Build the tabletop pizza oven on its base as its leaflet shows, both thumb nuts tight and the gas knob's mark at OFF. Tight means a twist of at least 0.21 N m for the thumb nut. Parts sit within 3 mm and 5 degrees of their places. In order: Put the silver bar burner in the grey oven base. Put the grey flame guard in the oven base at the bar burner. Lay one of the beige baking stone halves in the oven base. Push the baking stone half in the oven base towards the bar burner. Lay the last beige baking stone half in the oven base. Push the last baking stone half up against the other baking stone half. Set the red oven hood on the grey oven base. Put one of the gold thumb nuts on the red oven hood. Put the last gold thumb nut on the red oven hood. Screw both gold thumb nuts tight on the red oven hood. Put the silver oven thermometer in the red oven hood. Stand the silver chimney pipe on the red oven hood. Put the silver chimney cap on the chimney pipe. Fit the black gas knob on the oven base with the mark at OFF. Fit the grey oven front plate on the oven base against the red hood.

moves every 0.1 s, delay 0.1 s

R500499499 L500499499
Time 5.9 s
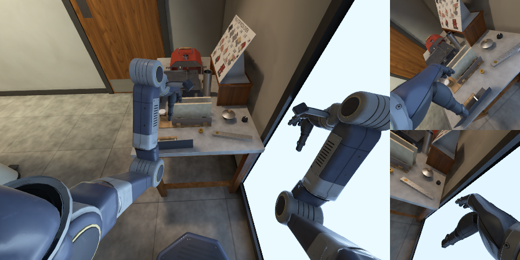C548 R587600333499600500523500597096t515488623i521606624m504606625r487607622l472604602e570617276 L479600368500600500477500403096t515512623i521394624m504394625r487393622l472396602e460614306 E513548

E491504
E471512
E451519
E447521
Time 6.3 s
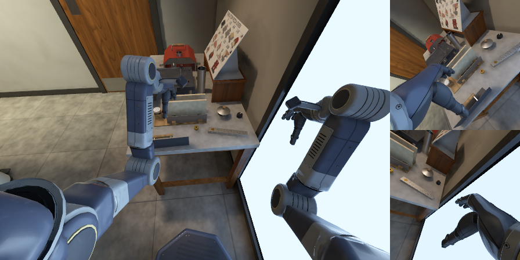C550 R576599342499600500513500599096t515488623i521606624m504606625r487607622l472604602e566616283 L465599366500600500487500401096t515512623i521394624m504394625r487393622l472396602e453613303 E507550

E463515
hold
hold
hold
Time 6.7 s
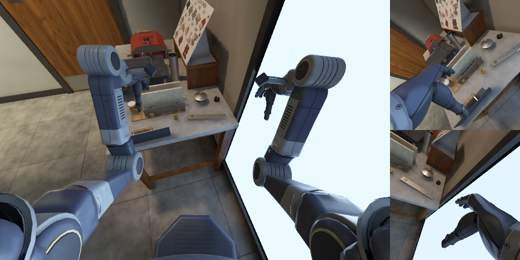C553 R561598352499600500500500600096t515488623i521606624m504606625r487607622l472604602e558615292 L448598361500600500499500400096t515512623i521394624m504394625r487393622l472396602e444612297 E500553

hold
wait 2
R495499494e506502497 L494500498502501500500
R490497490501500500500e528501493 L488499498503502500500
R488498487e542499490 L486499498503503500500
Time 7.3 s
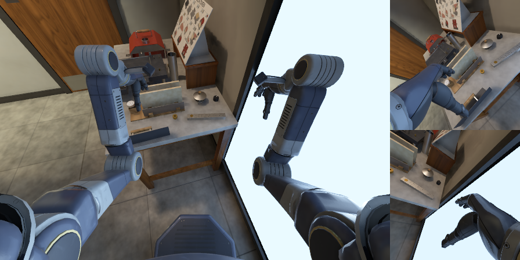C553 R559598350500600500500500600096t515488623i521606624m504606625r487607622l472604602e564615291 L446598361500600502498502400096t515512623i521394624m504394625r487393622l472396602e443613296 E500553

R489500485e539496491 L485499498504504499500
R487500484e533494492 L476499497507505499500
R487500485e527492494 L468500497509507499500
R492500490499500500500e515495497 L468500497509507499500
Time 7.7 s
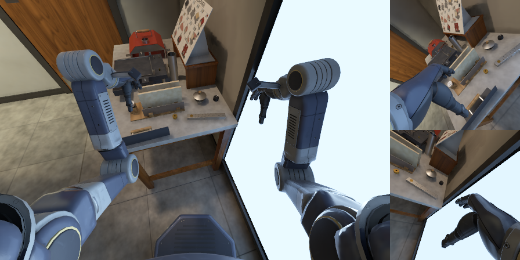C553 R554598344500600501500499600096t515488623i521606624m504606625r487607622l472604602e578613287 L437598361502600510491510401096t515512623i521394624m504394625r487393622l472396602e438615292 E500553

L473499498507506499500
L479499499505504500500
L486501499504503500500
L493500499
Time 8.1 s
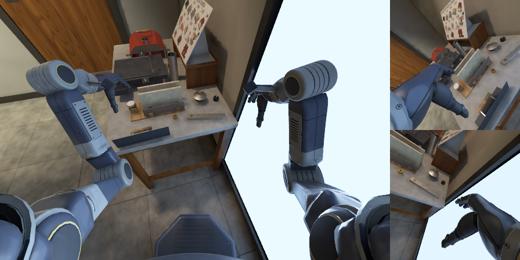C553 R553598343500600500500500600096t515488623i521606624m504606625r487607622l472604602e580613287 L426598361504598520483520404096t515512623i521394624m504394625r487393622l472396602e435617290 E500553

hold
R500499499
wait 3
R500499498 L500499498
hold
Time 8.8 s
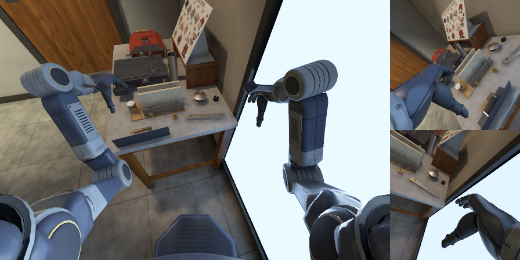C553 R553598343500600500500500600096t515488623i521606624m504606625r487607622l472604602e580613287 L425598361504598520483521404096t515512623i521394624m504394625r487393622l472396602e434617290 E500553

hold
hold
B500502499
B501506498
B502511497
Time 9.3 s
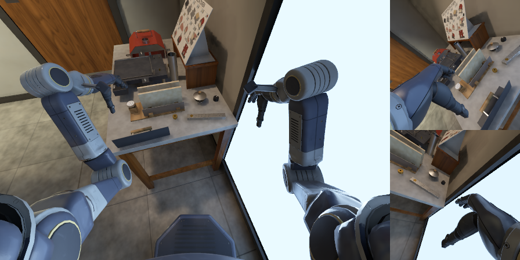C553 R553598343500600500500500600096t515488623i521606624m504606625r487607622l472604602e579613287 L425598361504598520483521404096t515512623i521394624m504394625r487393622l472396602e433617290 E500553

B502516496
B503522494
B504527492
B505531490
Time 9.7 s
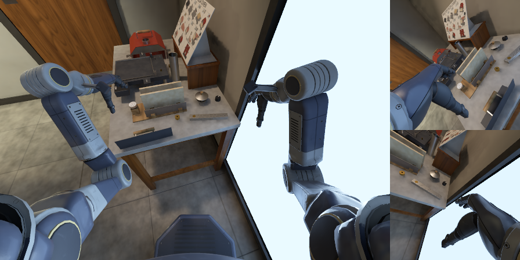C553 R553598343500600500500500600096t515488623i521606624m504606625r487607622l472604602e578613287 L425598361504598520483521404096t515512623i521394624m504394625r487393622l472396602e432617290 E500553

L499500499 B505536489
B506541488
B506545487
B507548486
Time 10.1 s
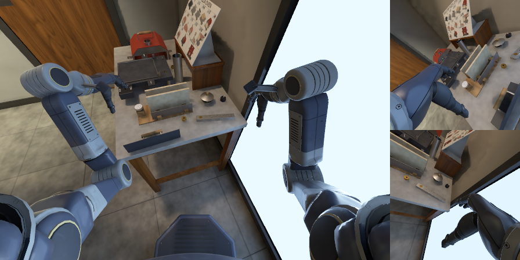C553 R553598343500600500500500600096t515488623i521606624m504606625r487607622l472604602e577613287 L425598361504598520483521404096t515512623i521394624m504394625r487393622l472396602e432617290 E500553

B508552485
B509556484
B509559482
B509562481
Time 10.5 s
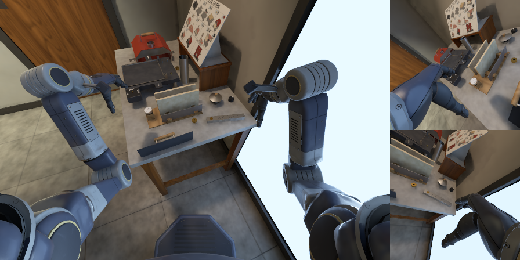C553 R553598343500600500500500600096t515488623i521606624m504606625r487607622l472604602e579613287 L425598361504598520483521404096t515512623i521394624m504394625r487393622l472396602e434617290 E500553

B510565481
B510567481
B510568480
B511570479
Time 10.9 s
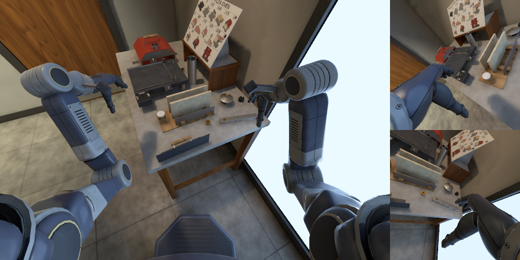C553 R553598343500600500500500600096t515488623i521606624m504606625r487607622l472604602e576613287 L426598361504598520483521404096t515512623i521394624m504394625r487393622l472396602e431617291 E500553

B511571479
B511571479
B511572479
B511572479
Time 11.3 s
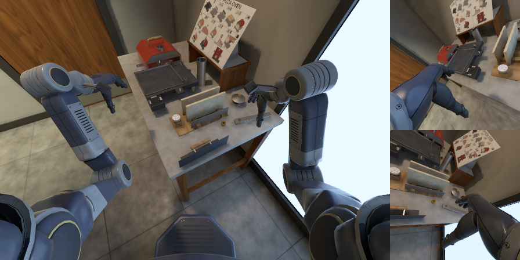C553 R553598343500600500500500600096t515488623i521606624m504606625r487607622l472604602e580613287 L426598361504598520483521404096t515512623i521394624m504394625r487393622l472396602e434617290 E500553

R500499499 B511571479
B511570479
B511570479
B511568480
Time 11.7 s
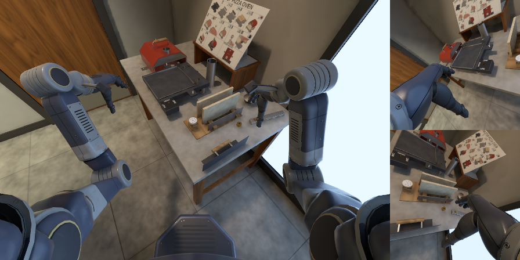C553 R553598343500600500500500600096t515488623i521606624m504606625r487607622l472604602e576613287 L426598361504598520483521404096t515512623i521394624m504394625r487393622l472396602e431617291 E500553

B510566481
B509563481
B509560482
B509558483
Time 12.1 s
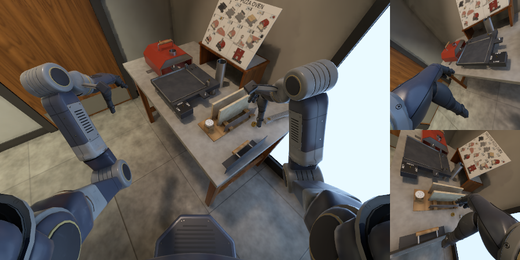C553 R553598343500600500500500600096t515488623i521606624m504606625r487607622l472604602e580613287 L426598361504598520483521404096t515512623i521394624m504394625r487393622l472396602e435617290 E500553

B508555484
B508551485
B507547486
B506543487
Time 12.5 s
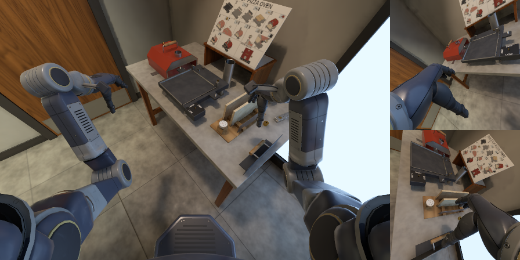C553 R553598343500600500500500600096t515488623i521606624m504606625r487607622l472604602e578613287 L426598361504598520483521404096t515512623i521394624m504394625r487393622l472396602e433617290 E500553

B506538489
B505533490
B504529491
B503525493
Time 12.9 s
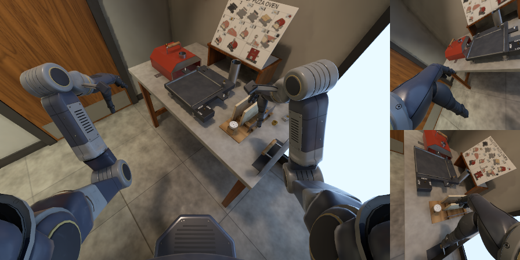C553 R553598343500600500500500600096t515488623i521606624m504606625r487607622l472604602e579613287 L426598361504598520483521404096t515512623i521394624m504394625r487393622l472396602e434617290 E500553

B503519495
B502514496
B501509497
hold
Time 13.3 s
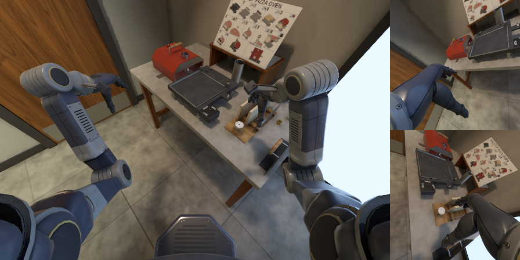C553 R553598343500600500500500600096t515488623i521606624m504606625r487607622l472604602e580613287 L426598361504598520483521404096t515512623i521394624m504394625r487393622l472396602e435617290 E500553

B503501499
B508503498
B513506496
B519508494
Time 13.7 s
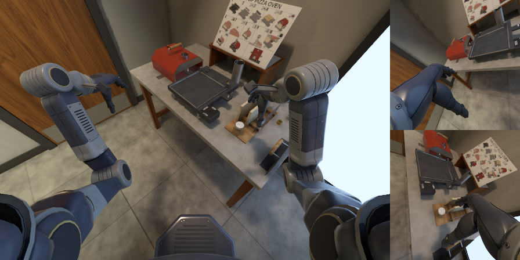C553 R553598343500600500500500600096t515488623i521606624m504606625r487607622l472604602e579613289 L425597361504598521483521404096t515512623i521394624m504394625r487393622l472396602e433617292 E500553

B524510492
B529512491
B534514489
B539516488
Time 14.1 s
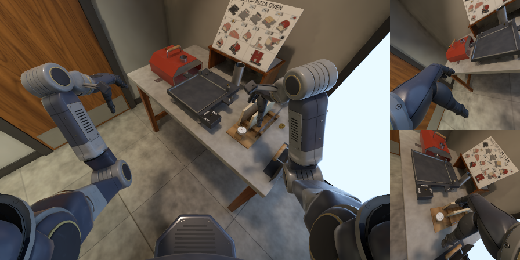C553 R553598343500600500500500600096t515488623i521606624m504606625r487607622l472604602e579613289 L426598361504598520483521404096t515512623i521394624m504394625r487393622l472396602e434617292 E500553

B543517486
B547519485
B551521484
B553522483
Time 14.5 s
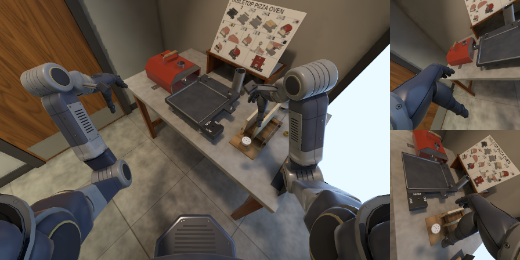C553 R553598343500600500500500600096t515488623i521606624m504606625r487607622l472604602e579613287 L425598361504598520483521404096t515512623i521394624m504394625r487393622l472396602e434617290 E500553

B555522482
B557523482
B559523482
B560524481
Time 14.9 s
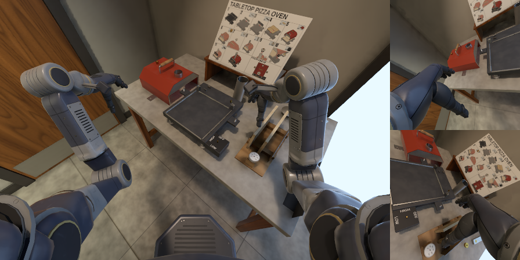C553 R553598343500600500500500600096t515488623i521606624m504606625r487607622l472604602e579613290 L426598361504598520483521404096t515512623i521394624m504394625r487393622l472396602e434617294 E500553

B560524481
B559524481
B558523482
B557523482
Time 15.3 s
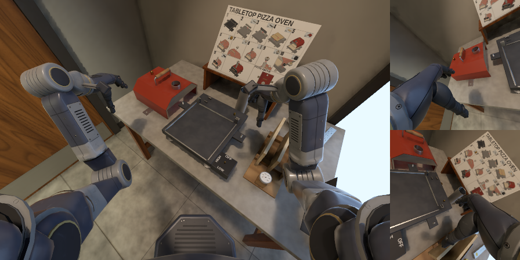C553 R553598343500600500500500600096t515488623i521606624m504606625r487607622l472604602e580613287 L426598361504598520483521404096t515512623i521394624m504394625r487393622l472396602e435617289 E500553

B555522482
B553521483
B550520484
B546519485
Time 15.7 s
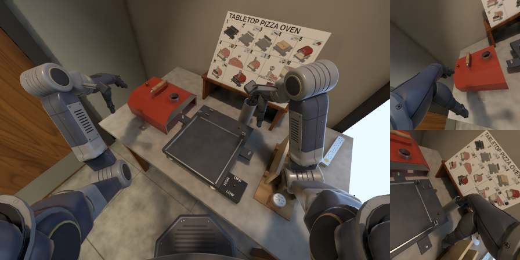C553 R553598343500600499500501600096t515488623i521606624m504606625r487607622l472604602e580613287 L426598361504598520483521404096t515512623i521394624m504394625r487393622l472396602e435617289 E500553

B542517487
B538516488
B534514489
B529512491
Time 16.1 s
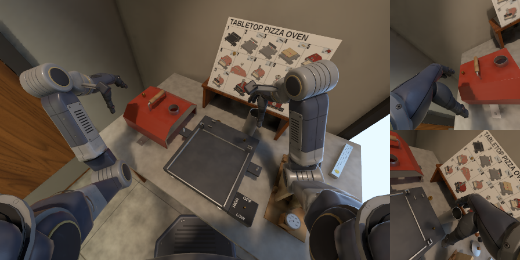C553 R553598342500600500500500600096t515488623i521606624m504606625r487607622l472604602e580613287 L426598361504598520483521404096t515512623i521394624m504394625r487393622l472396602e435617289 E500553

B523509493
B518507494
B512505496
B507503498
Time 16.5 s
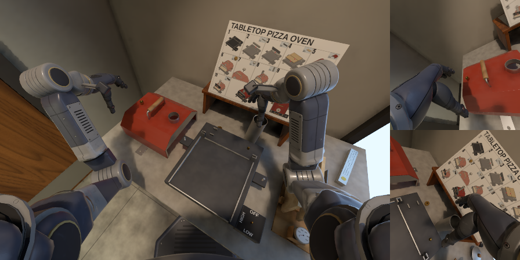C553 R553598342500600499500501600096t515488623i521606624m504606625r487607622l472604602e580613286 L426598360504598520483521404096t515512623i521394624m504394625r487393622l472396602e434617289 E500553

hold
hold
hold
hold
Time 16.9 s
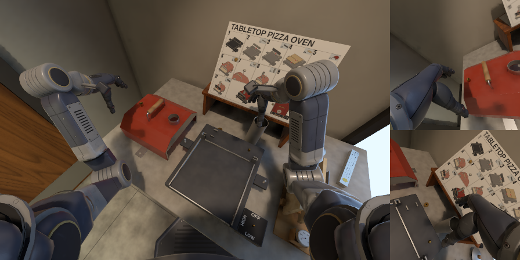C553 R553598343500600500500500600096t515488623i521606624m504606625r487607622l472604602e580613287 L426598361504598520483521404096t515512623i521394624m504394625r487393622l472396602e434617290 E500553

hold
hold
hold
hold
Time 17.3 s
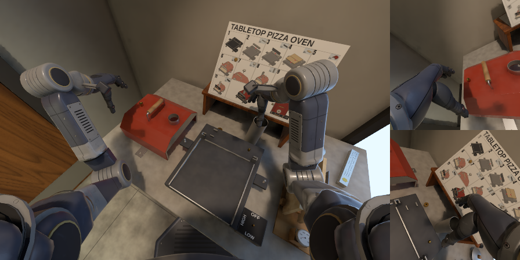C553 R553598343500600500500500600096t515488623i521606624m504606625r487607622l472604602e580613287 L426598361504598520483521404096t515512623i521394624m504394625r487393622l472396602e434617289 E500553

R511502496500506500500t500507501i500493501m500493500r500493500l500495503e509500494
R523506494500511500500t500511501i500488501m500488500r500488500l500491505e515502487
R531508492500515500500t500512501i500487501m500488500r500488500l500491504e513505483
R534509491500518500500t500512500i500489500m500488500r500488500l501490504e510507482
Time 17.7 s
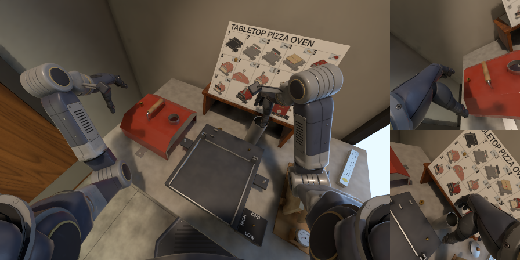C553 R562600341500600500515501599081t515498624i521594626m504595625r488596622l472596607e584614282 L426598361504598520483521404096t515512623i521394624m504394625r487393622l472396602e434617289 E500553

R536509491500519500500t500512500i500489500m500488500r500488500l501492503e509507482
R537509491500518500500t500512500i500489500m500488500r500488500l500490502e507507484
R536508491500518500500t500502500i500499500m500496500r500495500l500494501e504507485
R536509491500519499500t500509500i500497500m500499500r500495500l500494500e502506485
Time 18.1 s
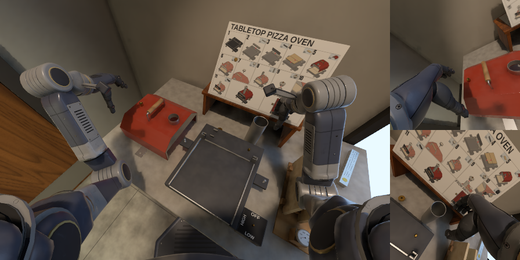C553 R578604337499600500542501591056t515511624i521582626m504582625r488582622l472584610e587617274 L426598361504598520483521404096t515512623i521394624m504394625r487393622l472396602e434617290 E500553

R536510490500519499500t500502500i500496500m500497500l500499500e501507484
R536511489500518500500t500504500i500495500m500495500r500496500l500497500e500507485
R535511490500518500500t500502500i500496500m500495500l500497500e500506487
R535512491500519499500t500510499i500495499m500498499
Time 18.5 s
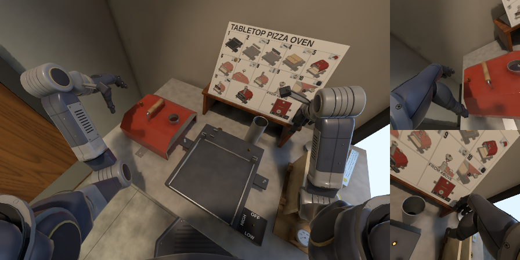C553 R594609334499600500566500575049t515515625i521578626m504579625r488579622l472581610e588620268 L426598361504598520483521404096t515512623i521394624m504394625r487393622l472396602e435617290 E500553

R536514490500519500500t500502500i500499500m500499500
R503501499500500500500t500499500
hold
R500500502500498501500
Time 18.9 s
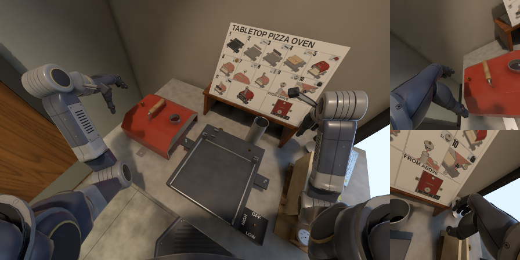C553 R600610333501600501573499568045t515517624i521577626m504578625r488578622l473580610e589621267 L426599361505598520483521404096t515512623i521394624m504394625r487393622l472396602e436617290 E500553

hold
hold
hold
R501499501
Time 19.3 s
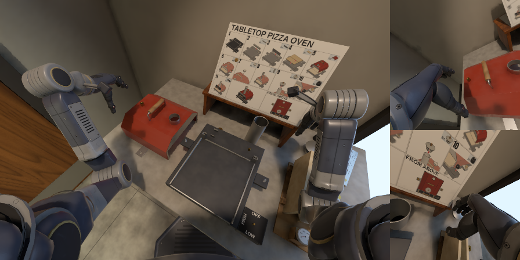C553 R599610334500600501572499570046t515517624i521577626m504578625r488578622l472580610e589620268 L426598362504598520483521404096t515512623i521394624m504394625r487393622l472396602e436617291 E500553

R500495502
R500493502
R498493500
R497495497
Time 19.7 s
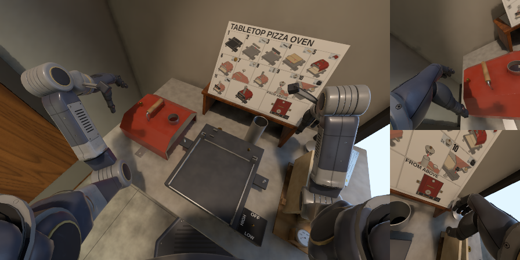C553 R597608333500600500572500570046t515517624i521577626m504578625r488578622l472580610e588618269 L425598361504598520483521404096t515512623i521394624m504394625r487393622l472396602e434617289 E500553

hold
hold
R500500499
R500497500 L501497500
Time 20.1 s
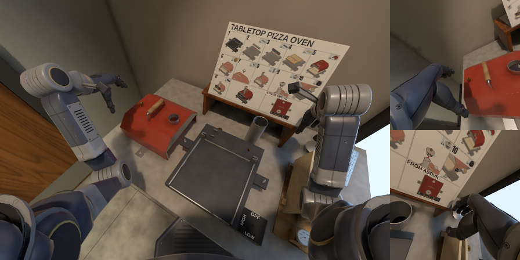C553 R597607333500600501572500570046t515517624i521577626m504578625r488578622l472580610e588618269 L425598361504598520483521404096t515512623i521394624m504394625r487393622l472396602e434617290 E500553

R500490499e500490501 L500490499e500490501
R500483499e499483499 L499483499e500483499
R500480498e499480498 L499480498e501480498
R499484498e499483499 L500484498e501484499
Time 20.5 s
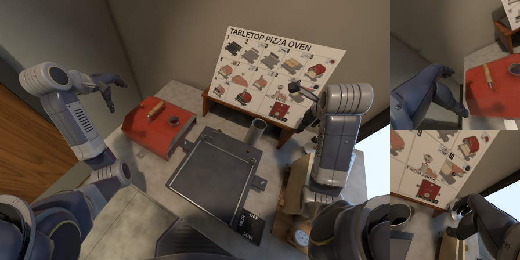C553 R597607333500600501572500570046t515517624i521577626m504578625r488578622l472580610e589618270 L425597361504598520483521404096t515512623i521394624m504394625r487393622l472396602e434617290 E500553

R499491499e499491500 L500491499e500491499
hold
hold
hold
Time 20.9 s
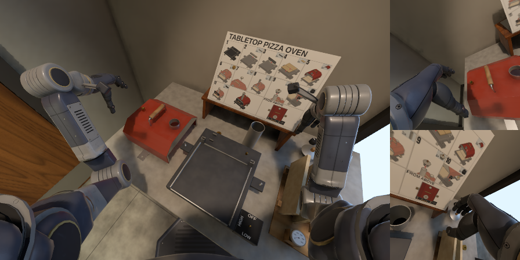C553 R597607333500600501572500570046t515517624i521577626m504578625r488578622l472580610e588619269 L425598361504598520483521404096t515512623i521394624m504394625r487393622l472396602e434617289 E500553

R500499499
hold
Re508496497
Re518491493 L500500499
Re523487490
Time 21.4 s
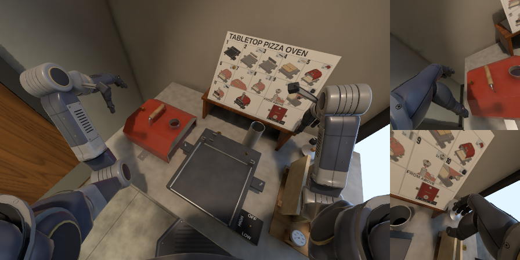C553 R597607333500600501572500570046t515517624i521577626m504578625r488578622l472580610e592617268 L425598361504598520483521404096t515512623i521394624m504394625r487393622l472396602e434617290 E500553

Re525485490
Re525483490
Re525481490
Re523479490
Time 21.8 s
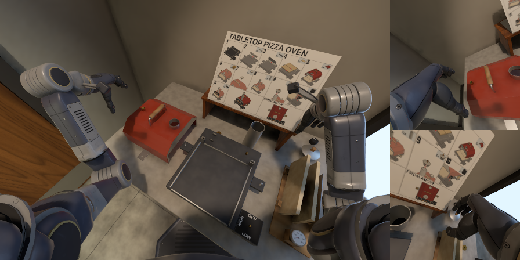C553 R597607333500600501572500570046t515517624i521577626m504578625r488578622l472580610e603609263 L426598361504598520483521404096t515512623i521394624m504394625r487393622l472396602e434617290 E500553

hold
hold
hold
R501500499500501500500e502498499
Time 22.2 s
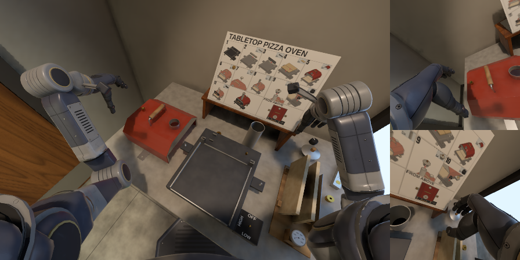C553 R597607333500600501572500570046t515517624i521577626m504578625r488578622l472580610e606606261 L425598361504598520483521404096t515512623i521394624m504394625r487393622l472396602e434617290 E500553

R509506497500505500500e501501495
R518512494500510500500e498507490
R524517492500514500500e496510487
R529520492500517500500e495510487
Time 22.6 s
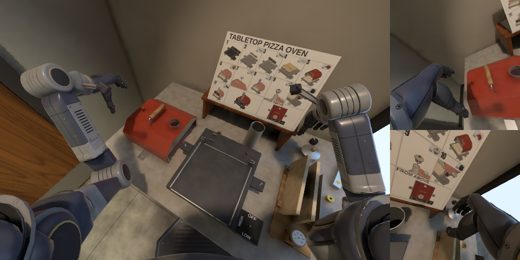C553 R602611332500600500579500562046t515517624i521577626m504578625r488578622l472580610e606608257 L426598361504598520483521404096t515512623i521394624m504394625r487393622l472396602e434617290 E500553

R531521492500518500500e494509488
R531521492500518499500e495508489
R531520492501517499500e496507492
R532519491500517500500e496505494
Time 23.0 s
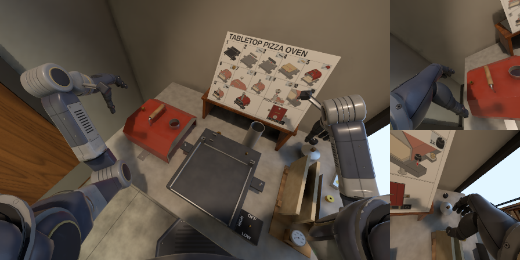C553 R618622329500600501594500535046t515517624i521577626m504578625r488578622l472580610e603612252 L425598361504598520483521404096t515512623i521394624m504394625r487393622l472396602e434617290 E500553

R532519492500518500500e497503497
R533519492500518499500
R533518492500518499500
R533516492500517500500
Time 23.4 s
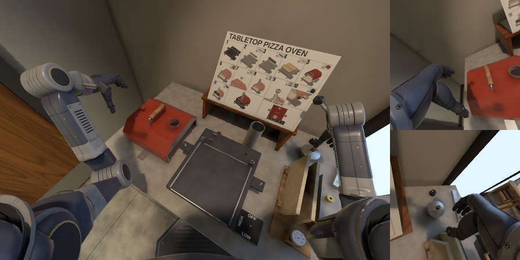C553 R631629326500600500599500512046t515517624i521577626m504578625r488578622l472580610e602613252 L425598361504598520483521404096t515512623i521394624m504394625r487393622l472396602e434617290 E500553

R533516492500517500500
R533516492501518499500e504495505
R534516492501518499500
R534517491500517499500
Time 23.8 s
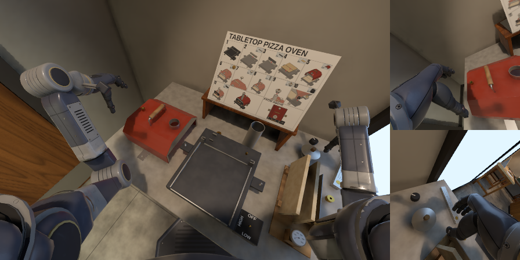C553 R646637323500600501599500484046t515517624i521577626m504578625r488578622l472580610e603612254 L425598361504598520483521404096t515512623i521394624m504394625r487393622l472396602e434617290 E500553

R533518492500517500500
R532518493500518500500
R531520493500518499500
R529521493500517499500
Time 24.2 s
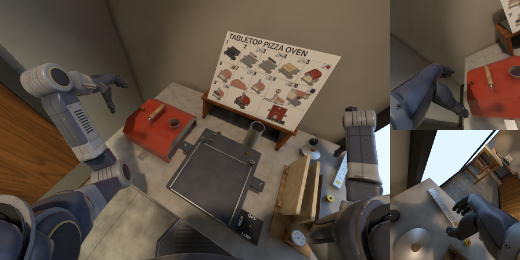C553 R663647319500600500589500455046t515517624i521577626m504578625r488578622l472580610e605608260 L425598361504598520483521404096t515512623i521394624m504394625r487393622l472396602e434617290 E500553

R525522493500516499500
R519522494500514499500
R513519496501511499500
R508514497501508500500
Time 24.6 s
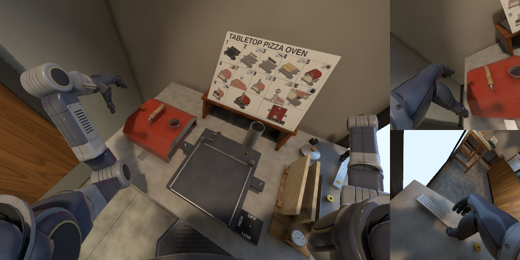C553 R672657317500600500578500437046t515517624i521577626m504578625r488578622l473580610e606603268 L425598361504598520483521404096t515512623i521394624m504394625r487393622l472396602e434617289 E500553

R503508497500505500500
hold
R499499499
hold
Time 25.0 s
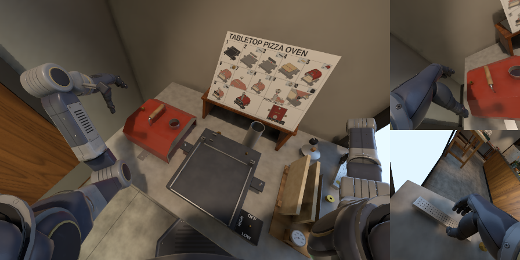C553 R674659316500600500575500434046t515517624i521577626m504578625r488578622l472580610e606602270 L425598361504598520483521404096t515512623i521394624m504394625r487393622l472396602e434617290 E500553

R499500499
R500509499
R500519500
R499521501
R500518500
